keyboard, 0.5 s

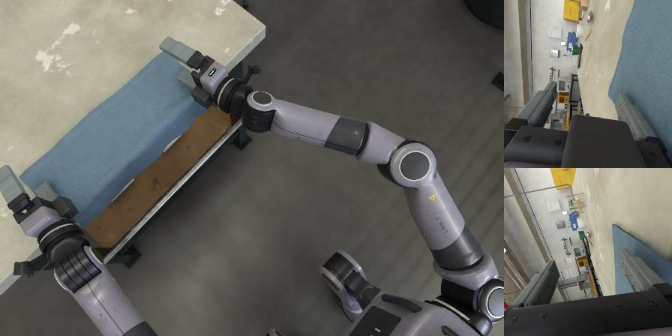R -152 604 373, -80 14 59, 11 99 -9, 94. L -432 619 124, -66 13 74, 9 99 -10, 93. Camera 1521, 0 97 24, 100 0 0

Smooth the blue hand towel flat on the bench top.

R> d11 f16 s28 L> d3 r11 s1
